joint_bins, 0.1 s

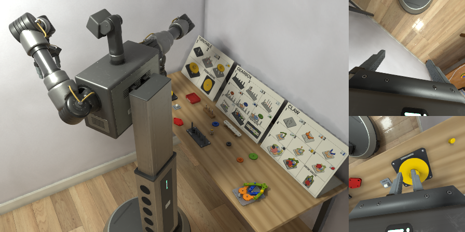R joints 62 88 -109 102 -44 -10 -129, 253 -597 103, 1 0 -100, 76 -65 1, 23. L joints 132 -10 -133 83 -43 47 -173, 529 -13 465, 1 0 -100, 0 100 0, 110. Torso joints 861. Base. Camera -859 972 1449, 42 -65 -64, -85 -52 -2

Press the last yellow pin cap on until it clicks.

127 131 127 131 130 127 127 54 131 130 131 134 127 125 131 255 128 146 128 128
